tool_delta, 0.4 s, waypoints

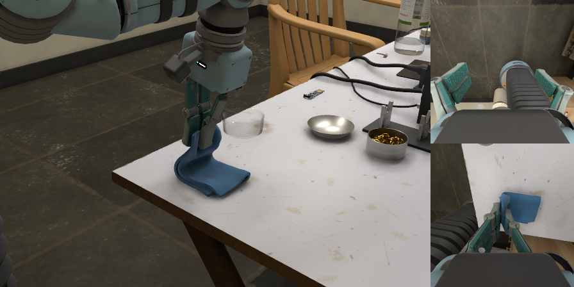R -19 333 685, -16 98 15, 72 22 -66, 7. L -354 134 1204, 0 100 0, 74 0 -67, 120. Camera 395, 0 45 89, 100 0 0

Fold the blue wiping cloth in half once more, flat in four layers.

R499508498501501500497 L500500500
